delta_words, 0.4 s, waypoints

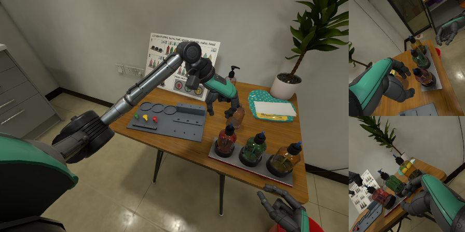R 238 486 158, -51 14 85, 86 0 51, 15, tips 15 32 124, 23 62 125, 6 62 125, -10 40 66, -21 39 60. L 130 359 366, 1 100 0, -99 1 15, 33, tips 15 -23 125, 24 -71 126, 6 -71 125, -10 -40 66, -21 -39 60. Base. Head 27 39. Camera 1303, -4 71 71, 100 5 0

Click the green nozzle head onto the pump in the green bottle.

R right 0 open 1t500500500i500500500m500500500r500500500l501500500 L left 125 down 46 away 66 ccw 12 open 1t500500500i500499500m500501499r500500500l500500500 B500500500
